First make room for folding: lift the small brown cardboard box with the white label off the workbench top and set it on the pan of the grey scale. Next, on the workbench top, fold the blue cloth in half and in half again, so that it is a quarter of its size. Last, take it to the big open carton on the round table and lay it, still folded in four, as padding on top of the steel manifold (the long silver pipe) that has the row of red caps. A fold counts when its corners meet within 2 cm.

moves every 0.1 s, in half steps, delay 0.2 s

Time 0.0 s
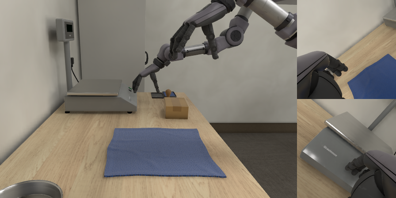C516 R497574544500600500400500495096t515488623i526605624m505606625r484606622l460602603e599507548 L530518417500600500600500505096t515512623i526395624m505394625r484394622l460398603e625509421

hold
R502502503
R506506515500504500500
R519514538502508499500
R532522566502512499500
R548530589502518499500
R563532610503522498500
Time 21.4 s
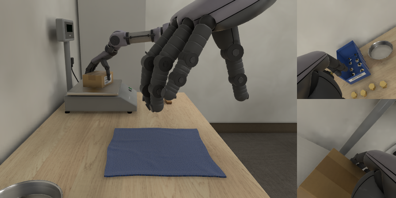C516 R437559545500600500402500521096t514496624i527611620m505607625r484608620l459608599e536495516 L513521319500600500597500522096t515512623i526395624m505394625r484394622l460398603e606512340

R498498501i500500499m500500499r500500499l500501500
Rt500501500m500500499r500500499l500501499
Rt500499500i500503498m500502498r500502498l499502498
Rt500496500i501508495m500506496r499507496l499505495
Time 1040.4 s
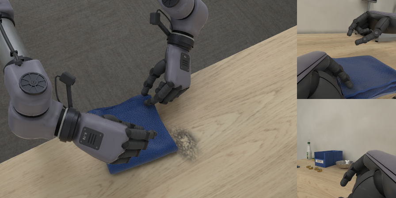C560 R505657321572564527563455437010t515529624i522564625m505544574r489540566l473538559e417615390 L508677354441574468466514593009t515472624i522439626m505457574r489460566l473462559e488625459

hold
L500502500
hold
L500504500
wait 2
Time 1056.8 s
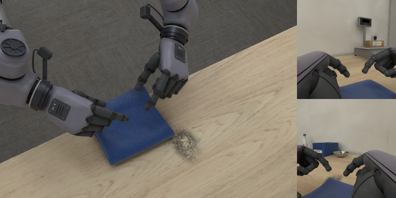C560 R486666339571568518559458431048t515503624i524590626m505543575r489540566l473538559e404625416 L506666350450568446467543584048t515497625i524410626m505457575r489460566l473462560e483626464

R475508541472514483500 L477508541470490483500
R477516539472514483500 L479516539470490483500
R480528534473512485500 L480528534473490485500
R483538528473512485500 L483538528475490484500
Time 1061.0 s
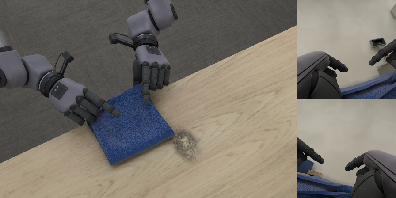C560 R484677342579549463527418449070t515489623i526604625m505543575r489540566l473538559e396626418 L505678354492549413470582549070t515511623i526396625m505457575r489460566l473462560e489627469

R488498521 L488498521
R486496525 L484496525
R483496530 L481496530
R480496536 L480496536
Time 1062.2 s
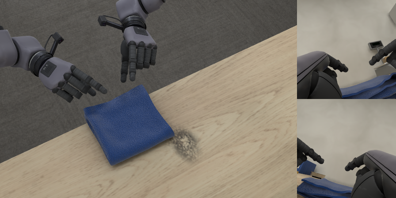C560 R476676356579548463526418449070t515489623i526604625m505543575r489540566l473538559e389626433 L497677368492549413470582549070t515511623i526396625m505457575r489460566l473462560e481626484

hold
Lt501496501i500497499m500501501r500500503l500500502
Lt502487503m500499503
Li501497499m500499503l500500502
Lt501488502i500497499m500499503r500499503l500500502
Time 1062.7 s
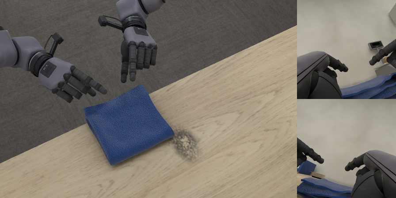C560 R476676356579548463526418449070t515489623i526604625m505543575r489540566l473538559e389626433 L497677368492549413470582549068t515509624i526395625m505457575r489460568l473462561e481626484

Lt501488501m500499503l500500502
Lt501488501m500499503r500499503l500500502
Lt502489501m500499503r500499503l500499503
Lt502490500m500499503r500499503
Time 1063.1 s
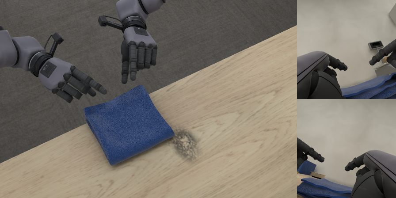C560 R476676356579548463526418449070t515489623i526604625m505543575r489540566l473538559e389626433 L497677367492549413470582549054t517493627i526392623m505456579r489459571l473462564e481626484

Lt502490500m500499503r500499503l500499503
Lt501490500m500499503r500499503
Lt501490499m500499503r500499503l500499503
Lt501492499m500498503r500499503
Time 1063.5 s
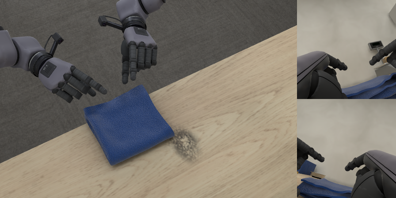C560 R476676356579548463526418449070t515489623i526604625m505543575r489540566l473538559e389626433 L497677367492549413470582549042t519480627i526391623m505454583r489458575l473462567e481626484

Rt501503501i500501500m500498500r500498499l500498500 Lm500498503r500499503l500499503
Rt501506502m500500503r500500503l500500502 Lt501496499m500498503r500499503
Rt502513503i500502500m500501503 Lt501497499m500498503r500499503l500499503
Rt502513503i501503499m500501503r500500503l500500502 Lt500497499m500498503r500499503
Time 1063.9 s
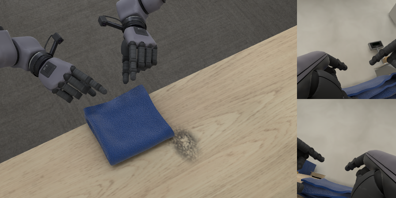C560 R476676356579548463526418449069t515490624i526605625m505543575r489539565l473537560e389626433 L497677367492549413470582549034t520471626i526391623m505452587r489457579l473461570e481626484

Rt502513502m500501503r500500503l500500502 Lt500497499m500498503r500498503l500499503
Rt501513501m500501503r500501503l500500502 Lt500497499m500498503r500498503l500499503
Rt501513501m500501503r500501503l500500502 Lm500498503r500498503
Rt501512501m500501503r500501503l500500503 Lt500497499m500498503r500498503l500499503
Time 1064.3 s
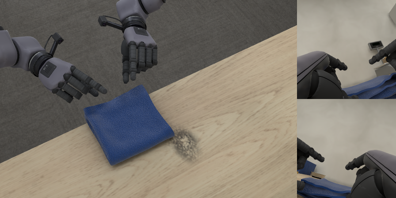C560 R476676356579548463526418449055t517505627i526608624m505544579r489539570l473537562e389626433 L497677367492549413470582549032t521468625i526391623m505450591r489455583l473460573e481626484

Rt502511500m500501503r500501503 Lm500498503r500498503l500498503
Rt502509500m500501503r500501503l500501503 Lt500498499m500498503r500498503
Rt501505500m500501503r500501503l500501503 Lt501498499m500497503r500498503l500498503
Rt500504500m500502503r500501503 Lt501498499m500497503r500498503l500498502
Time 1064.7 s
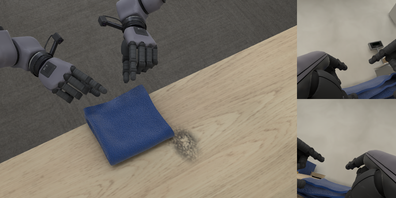C560 R476676356579548463526418449042t519520628i526608623m505545583r489541574l473537565e389626433 L497677367492549413470582549030t521465624i526391623m505448595r489453587l472458577e481626484

Rt500501500m500502503r500501503l500501503 Lm500497503r500498503l500498502
Rm500502503r500501503 Lt500499500r500498502l500498502
Rm500502503r500501503l500501503 Lt499503501m500497503r500498502
Rm500502503r500501503l500501503 Lt497518504i500501500m500492510r500496508l500499504
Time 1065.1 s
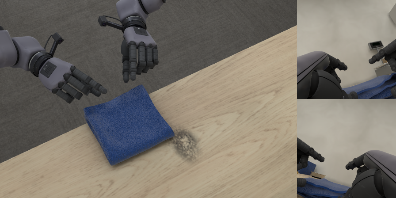C560 R476676356579548463526418449038t519524628i526608623m505547587r489542577l473538569e389626433 L497677367492549413470582549030t522463623i526391623m505444598r488451590l472456580e481626484

Rm500502503r500501503 Lt495535503i500502501m500473522r499483523l498490518
Rm500502503r500501503l500501503 Lt495543499i500502501m500463522r498466530l494470527
Rm500502503r500502503l500501503 Lt496533496i500502501m500464515r496452521l491453519
Rm500502503r500502503 Lm500476504r497466508l492460506
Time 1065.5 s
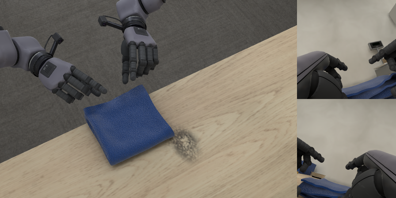C560 R476676356579548463526418449040t519524628i526608623m505549591r489543581l473539572e389626433 L497677367492549413470582549062t518487627i526393624m505427617r488440608l471450593e481626484

Rm500502503r500502503l500501503 Lm500487500r498482499l495475496
Rm500502503r500502503l500502503 Lm500494500r499491498
Rm500502503r500502503 Lt500501500l499495498
Rt500497500m500503503
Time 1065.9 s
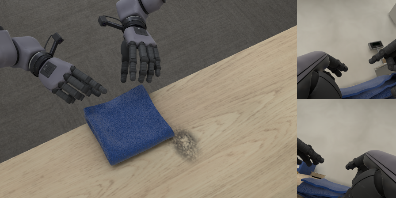C560 R476676356579548463526418449041t519524628i526608623m505552594r489545585l473540576e389626433 L497677367492549413470582549096t515512623i526395624m505395625r484399622l461403606e481626484

Rt499487500i500499500m500507508r500503506l500501503 Lr500499500l499498499
Rt497475498i500498500m500524523r499516524l499508517 Ll500498499
Rt496469496i500498501m500540527r498534534l495526530
Rt497475496m500538520r496551526l490550524
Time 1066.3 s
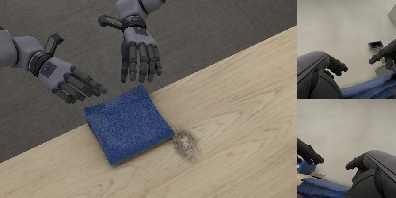C560 R476676356579548463526418449050t519517628i526607624m505557602r488548591l472542580e389626433 L497677367492549413470582549096t515512623i526395624m505393626r484393621l461399604e481626484

Rm500527505r496542511l490547509
Rm500515499r498525500l494530497
Rm500508499r499510498l498511496
Rl499506497 Lt501495501r500496499l500498499
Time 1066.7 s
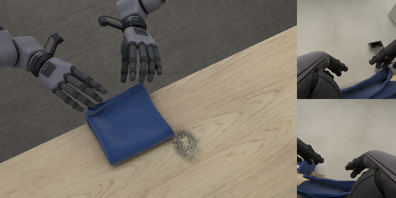C560 R476676356579548463526418449096t515488623i526606624m505600626r484600623l462593607e389626433 L497677368492549413470582549096t515512623i526395624m505393626r484393621l460398603e481626484

Rr500502500l499504498 Lt501494502
Lt502487503
Lt501488503l500498499
Lt502487502
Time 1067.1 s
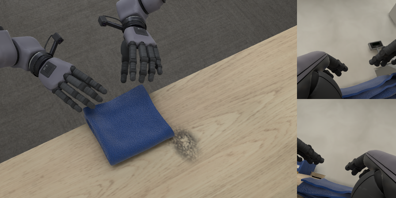C560 R476676356579548463526418449096t515488623i526606624m505606625r484607622l461601604e389626433 L497677367492549413470582549096t516508624i526395624m505393626r484390621l460396602e481626484

Lt501488502
Lt502488501l500498499
Lt502488501
Lt502488500
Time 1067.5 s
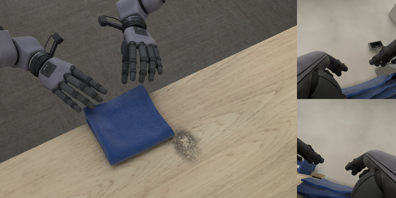C560 R476676356579548463526418449096t515488623i526606624m505606625r484607622l460602603e389626433 L497677367492549413470582549083t518492627i526395624m505393626r483390621l460395601e481626484

Lt501490500l500498499
Lt501493500
Lt500495499
hold
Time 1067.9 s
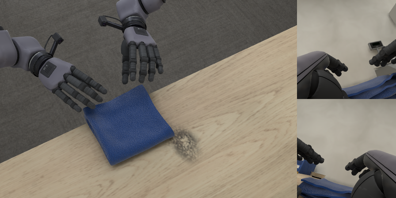C560 R476676356579548463526418449096t515488623i526606624m505606625r484607622l460602603e389626433 L497677367492549413470582549069t520478628i526395624m505393626r483390621l459393600e481626484

Rt501506502r500504498l500502499
Rt501510502 Lt500497500
Rt502513503 Lt501496500
Rt501512502r500501500l500502499
Rt501511502 Lt500499500
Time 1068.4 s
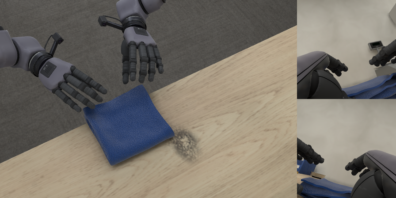C560 R476676356579548463526418449096t516492624i526606624m505606625r484609621l460604602e389626433 L497677367492549413470582549065t520474627i526395624m505393626r483390621l459392599e481626484

Rt501511501 Lt500501500
Rt502511501l500502499
Rt502512500
Rt502511500
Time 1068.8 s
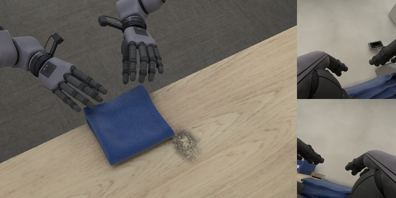C560 R476676356579548463526418449084t517507627i526606624m505606625r483611620l460605601e389626433 L497677367492549413470582549062t520471627i526395624m505393626r483390621l459392599e481626484

Rt501512499l500502499
Rt501512499
Rt501512499
Rt501510498
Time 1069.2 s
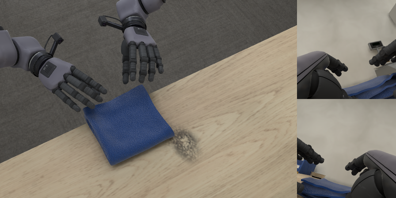C560 R476676356579548463526418449070t519521627i526606624m505606625r483611621l459607600e389626433 L497677367492549413470582549063t520472627i526395624m505393626r483390621l459392599e481626484

Rt501506499
hold
hold
hold
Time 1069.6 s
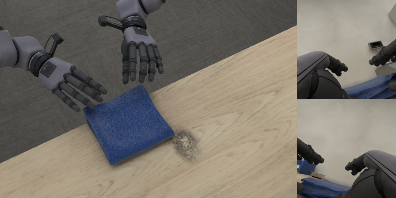C560 R476676356579548463526418449057t521534625i526606624m505606625r483611621l459608599e389626433 L497677367492549413470582549063t520472627i526395624m505393626r483390621l459392599e481626484

Rt500501500
hold
Lt500498500m500495499r499495498l500498499
Rt500499500 Lm500494499
Lm500494499r499495498
Lm500494499r499495498l500498499
Lt500501500m500494498r499495498
Lm500494498r499495497
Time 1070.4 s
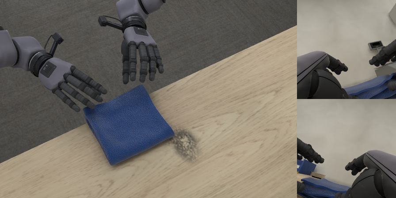C560 R476676356579548463526418449057t521534625i526606624m505606625r483611621l459608599e389626433 L497677367492549413470582549064t520470627i526395624m505388625r483385619l459391599e481626484

Rt500501500 Lm500494498r499495497l500499499
Lt500499499m500495498r499495497l500499499
Lt500498499m500496499r499495497
Lt501497499m500497499r499495497l500498498
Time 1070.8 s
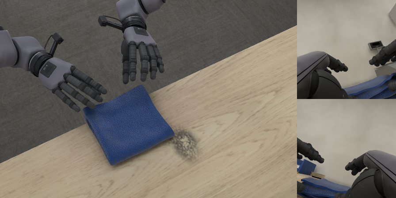C560 R476676356579548463526418449057t521534625i526606624m505606625r483611621l459608599e389626433 L497677367492549413470582549069t520471627i526395624m505380622r482379615l458390597e481626484

Rt500499500 Lt501495499r500496497l499498498
Lt501495499m500498500r500497498l499497498
Lm500498500r500498499l499496497
Rt500502499m500505499r499505498l500502499
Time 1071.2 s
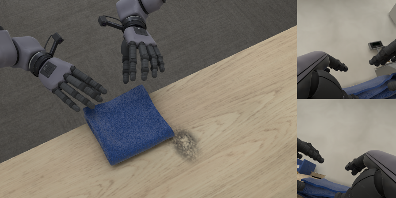C560 R476676356579548463526418449056t521535625i526606624m505606625r483611621l459608599e389626433 L497677367492549413470582549068t521468626i526395624m505376621r482372612l458388596e481626484

Rm500506499 Lm500499500r500499500
Rt500503499m500506499r499505498 Lr500499499l500499499
Rm500506498r499505498l500502499 Ll500499499
Rm500506498r499505498 Lt500501500l500499499
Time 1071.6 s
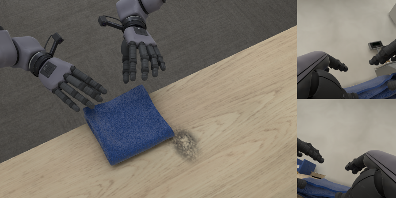C560 R476676356579548463526418449057t521536624i526606624m505611625r483615619l459609599e389626433 L497677367492549413470582549065t521464625i526395624m505374621r481370611l457384593e481626484

Rm500506498r499505497
Rm500505498r499505497l500501499
Rt500499501m500504499r499505497l500501499 Lt500501500
Rr499505497
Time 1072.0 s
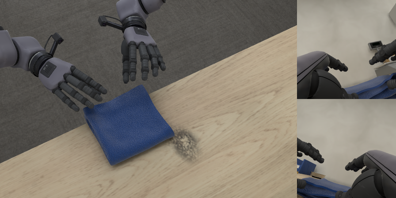C560 R476676356579548463526418449060t521537624i526606624m505618622r482621616l458610598e389626433 L497677367492549413470582549066t521465625i526395624m505373621r481369610l457384593e481626484

Rm500502500r499505497l500502498
Rm500502500r500505497l500502498
Rl499503498
Rm500502499r500503498l499504497
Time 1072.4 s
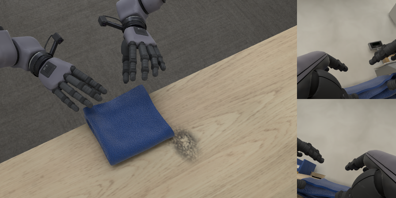C560 R476676356579548463526418449063t521536625i526606624m505622622r482627612l458612596e389626433 L497677367492549413470582549066t521465625i526395624m505373621r481369610l457384593e481626484

Rm500502499
R500506500 L500506500
R498516500498500498500m500501500l500501499 L500514500498502498500
R498522498495500497500m500501500l500501499 L502520500496502499500
R498522498l500501499 L504522499496500499500
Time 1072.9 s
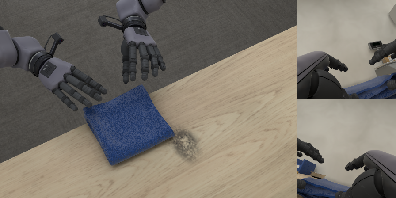C560 R476677356579548463526418449064t521536625i526606624m505625621r481631610l457616593e389626433 L497677368492549413470582549067t521466625i526395624m505373621r481369610l457384593e481626483

R497520496498500498500t500499500m500501500 L504522499496500499500
R498522498498500498500m500501500 L504520499
R501520496498500498500t500498500 L504520497498500498500
R503520493498500498500t500499500 L505520495
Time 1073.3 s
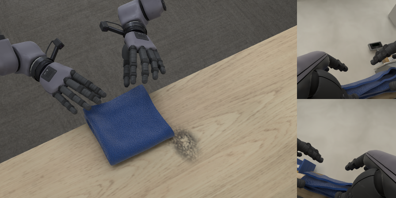C560 R476681355580546462525416451065t521536625i526606624m505626621r481631610l457616593e390627428 L497681367492546412471584546067t521466625i526395624m505373621r481369610l457384593e484626479

R504518489 L507518493498500500500
R504518489 L506516491
R504512491 L505510493
hold
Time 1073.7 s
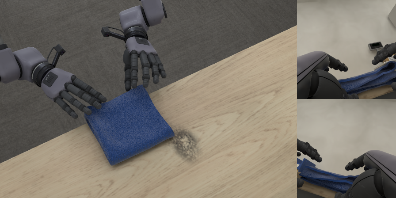C560 R476685354580545461524415452066t521535625i526606624m505627621r481631610l457616593e393627421 L498685367492545411471585545067t521466625i526395624m505373621r481369610l457384593e488627474

hold
hold
R505500493 L504502491
R511500484 L509504482
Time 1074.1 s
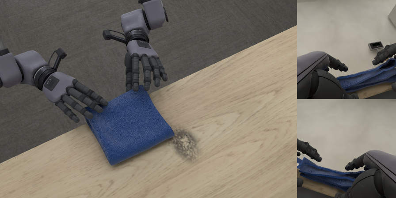C560 R476687353580545461524415452067t521535625i526606624m505627621r481631610l457616593e394626418 L499686366492544411471585545067t521466625i526395624m505373621r481369610l457384593e489627471

R514498479 L512502475
R512498479 L512500477
R509500484 L509500484
R508498486 L508500488502498500500
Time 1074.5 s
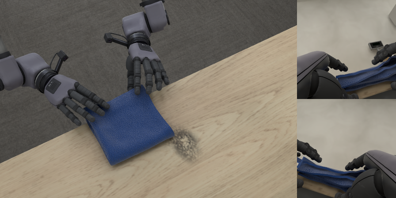C560 R478687350580545461524415452067t521535625i526606624m505627621r481631610l457616593e396626415 L501687363492544411471585545067t521466625i526395624m505373621r481369610l457384593e491626467

R506498489 L506498489
R505498493 L502496491500500500500
R503498495 L503496495
R503494495 L504496497
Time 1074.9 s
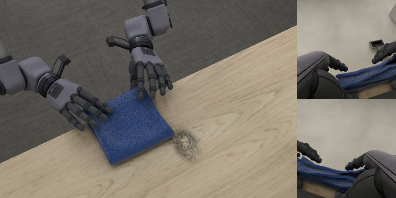C560 R480686347580545461524415452067t521535625i526606624m505627621r481631610l457616593e398625412 L502687360493545411471584545067t521466625i526395624m505373621r481369610l457384593e493626465

R502494498 L502496500
R500494500 L500494500
hold
L500498500
